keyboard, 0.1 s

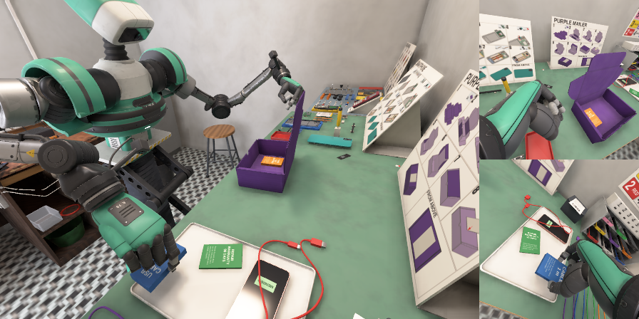R -168 328 246, 0 100 0, 87 0 -50, 29, tips 15 16 124, 15 75 125, 6 44 64, -10 41 57, -21 40 52. L 167 238 810, -36 71 -61, -86 0 51, 0, tips 21 -44 81, 17 -48 124, 6 -43 75, -10 -40 67, -22 -38 60. Base. Camera 395, -4 49 87, 100 8 0

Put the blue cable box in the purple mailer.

R> r1 s1 x15 ring 0 2 -1 little 0 1 -1
